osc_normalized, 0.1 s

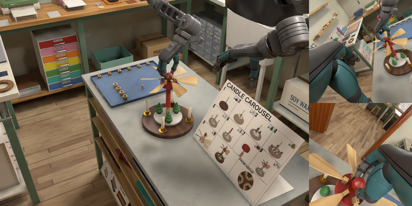R 410 -44 267, 0 1 -100, 100 3 0, 18, tips 8 30 123, 24 62 124, 5 64 125, -11 43 55. L 400 344 460, 7 -16 -98, -40 90 -18, 96, tips 15 12 123, 21 -106 124, 4 -106 125, -13 -107 122. Base. Camera 1013 968 956, -38 -72 -58, -88 47 -1

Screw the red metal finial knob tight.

[0.000, 0.000, 0.000, 0.003, 0.001, -0.096, 0.93, 0.007, -0.006, 0.000, 0.000, 0.000, 0.000, 0.000, 0.000, 0.000, 0.000, 0.000, 0.000, 0.000, 0.000, 0.000, 0.000, 0.000, 0.000, -1.00, 0.000, 0.000, 0.000, 0.000, 0.000, 0.000, 0.000, 0.000, 0.000, 0.000, 0.000, 0.000, 0.000, 0.000, 0.000]
